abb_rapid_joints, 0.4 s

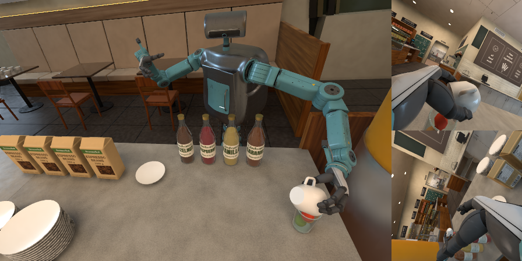R joints 68 29 -26 104 -80 62 -83, 476 -32 450, -34 92 17, 82 38 -43, 96, tips 15 -12 123, 21 106 124, 4 106 125. L joints 120 114 -134 75 40 31 111, 386 706 170, 90 -37 -23, -43 -86 -27, 70, tips 15 -5 125, 20 -89 126, 4 -92 125. Torso joints 329. Camera 826 798 685, -43 -69 -58, -80 59 -9
T_ROB_R: MoveAbsJ [67.6,29.3,-26.0,103.7,-80.2,61.8,-83.5], vmax, fine, tool0;
T_ROB_R: g_MoveTo 96.0;
T_ROB_R: Set_thumb [15.0,-11.9,123.1];
T_ROB_R: Set_index [21.2,105.6,124.3];
T_ROB_R: Set_middle [4.0,106.1,125.3];
T_ROB_L: MoveAbsJ [120.4,113.9,-134.5,74.5,39.9,30.9,110.5], vmax, fine, tool0;
T_ROB_L: g_MoveTo 70.4;
T_ROB_L: Set_thumb [15.1,-4.9,124.9];
T_ROB_L: Set_index [20.4,-88.6,125.8];
T_ROB_L: Set_middle [3.6,-92.0,125.4];
Set_torso [329.0];

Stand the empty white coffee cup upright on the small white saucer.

T_ROB_R: MoveAbsJ [67.6,29.4,-26.0,103.8,-80.2,61.8,-83.5], vmax, fine, tool0;
T_ROB_L: MoveAbsJ [112.5,110.8,-119.8,84.6,33.8,15.1,106.9], vmax, fine, tool0;
T_ROB_L: g_MoveTo 55.7;
T_ROB_L: Set_thumb [18.5,-44.9,117.8];
T_ROB_L: Set_index [18.9,-63.5,123.8];
T_ROB_L: Set_middle [5.3,-76.0,123.5];
